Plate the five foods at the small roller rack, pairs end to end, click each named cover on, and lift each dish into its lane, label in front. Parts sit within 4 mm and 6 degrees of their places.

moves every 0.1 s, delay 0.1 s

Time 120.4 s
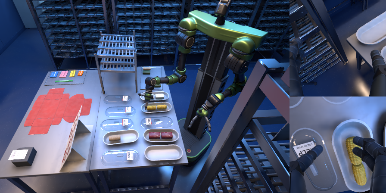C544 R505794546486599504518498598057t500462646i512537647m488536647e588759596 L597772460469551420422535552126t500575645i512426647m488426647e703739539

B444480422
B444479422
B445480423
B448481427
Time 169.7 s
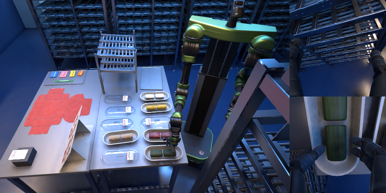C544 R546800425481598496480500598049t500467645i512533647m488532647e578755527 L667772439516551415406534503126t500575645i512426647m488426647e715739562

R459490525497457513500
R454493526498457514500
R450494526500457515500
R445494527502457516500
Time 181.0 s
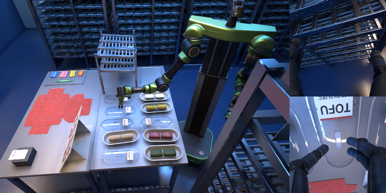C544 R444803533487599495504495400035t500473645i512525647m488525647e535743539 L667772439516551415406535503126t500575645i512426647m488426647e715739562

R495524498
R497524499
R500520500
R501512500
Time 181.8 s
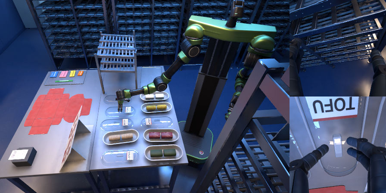C544 R442812533487599494505495400034t500474645i512524647m488525647e533741539 L667772439516551415406535503126t500575645i512426647m488426647e715739562

Ri500488500m500488500
Ri500492500m500492500
Rt500508496i500493497m500493497
Rt500518490i500486493m500486493
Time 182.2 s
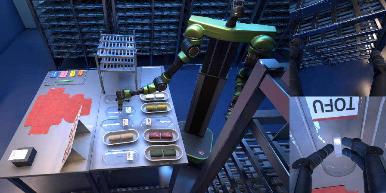C544 R442812532488599494505495400013t500485645i512515647m488515647e533741539 L667772439516551415406535503126t500575645i512426647m488426647e715739562

Rt500524485i500481490m500481490
hold
Ri500481491m500481491
Rt500525487i500477490m500478490
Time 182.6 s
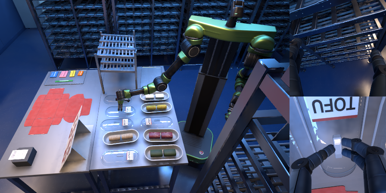C544 R442812532488599494505494400010t500487643i512514645m488514645e533741539 L667772439516551415406535503126t500575645i512426647m488426647e715739562

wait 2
R501489500
R501478500
R502461501
R506448504501500500500
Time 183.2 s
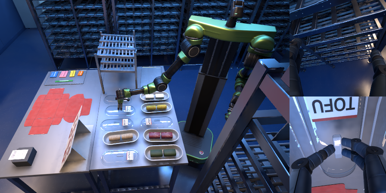C544 R442807532487599494505494400010t500487643i512514645m488514645e534742539 L667772439516551415406535503126t500575645i512426647m488426647e715739562

R519445510
R533450518
R548466526
R557480532
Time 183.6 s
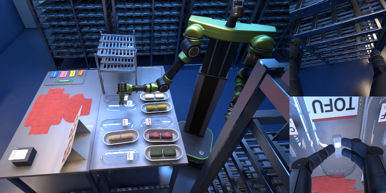C544 R452790538487599494505495400010t500487643i512514645m488514645e542747542 L667772439516551415406535503126t500575645i512426647m488426647e715739562

R563492535500500500500
R564498536
R565501536
R565501536
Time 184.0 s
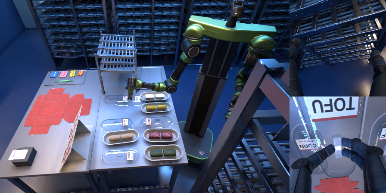C544 R470789548487599494505495400010t500487643i512514645m488514645e561755548 L667772439516551415406535503126t500575645i512426647m488426647e715739562

R565501536
R565501536
R564501536
R564501535500499499500
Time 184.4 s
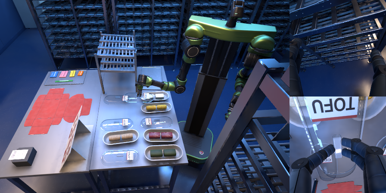C544 R491790560487599494505495400010t500487643i512514645m488514645e582759552 L667772439516551415406535503126t500575645i512426647m488426647e715739562

R564501535
R564502534
R562502534
R558501531
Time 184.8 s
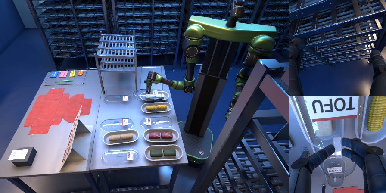C544 R512790571487599493506494400010t500487643i512514645m488514645e603757550 L667772439516550415406535503126t500575645i512426647m488426647e715739562

R547501526
R535500519
R521500511
hold
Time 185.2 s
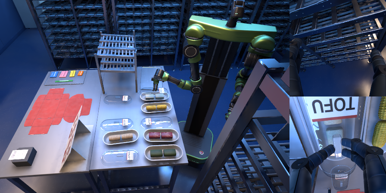C544 R525791578487599494506494400010t500487643i512514645m488514645e615754545 L667772439516551415406534503126t500575645i512426647m488426647e715739562

hold
Rt500524487i500477488m500477489
hold
hold
hold
